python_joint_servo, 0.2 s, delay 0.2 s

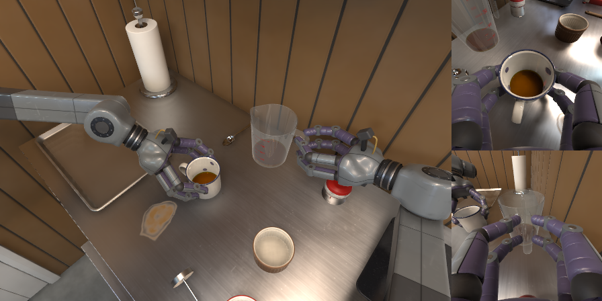R joints 78 31 -111 38 4 76 158, 807 -117 1013, 5 96 -28, 100 -5 0, 17, tips 22 -19 175, 22 17 175, -22 19 175, -22 -17 175. L joints 52 65 -71 111 -88 32 -120, 594 44 946, 39 -67 -63, -87 -49 -1, 69, tips 23 44 176, 22 -44 175, -22 -44 175, -22 45 176. Torso joints 660. Camera 365 -278 1517, 45 45 -77, 68 -73 -4
right.servo_j([1.366, 0.546, -1.938, 0.664, 0.073, 1.329, 2.758])
right.gripper.move(0.017)
right.move_thumb(0.022, -0.019, 0.175)
right.move_index(0.022, 0.017, 0.175)
right.move_middle(-0.022, 0.019, 0.175)
right.move_ring(-0.022, -0.017, 0.175)
left.servo_j([0.900, 1.138, -1.240, 1.935, -1.539, 0.558, -2.088])
left.gripper.move(0.069)
left.move_thumb(0.023, 0.044, 0.176)
left.move_index(0.022, -0.044, 0.175)
left.move_middle(-0.022, -0.044, 0.175)
left.move_ring(-0.022, 0.045, 0.176)
torso.move(0.660)

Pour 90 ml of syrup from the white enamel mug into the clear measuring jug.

right.servo_j([1.366, 0.548, -1.937, 0.668, 0.073, 1.327, 2.757])
right.gripper.move(0.002)
right.move_thumb(0.022, -0.007, 0.171)
right.move_index(0.022, 0.000, 0.168)
right.move_middle(-0.022, 0.004, 0.169)
right.move_ring(-0.022, -0.001, 0.169)
left.servo_j([0.900, 1.138, -1.240, 1.936, -1.541, 0.558, -2.086])
left.gripper.move(0.054)
left.move_thumb(0.022, 0.018, 0.170)
left.move_index(0.022, -0.006, 0.165)
left.move_middle(-0.022, -0.006, 0.165)
left.move_ring(-0.022, 0.006, 0.165)
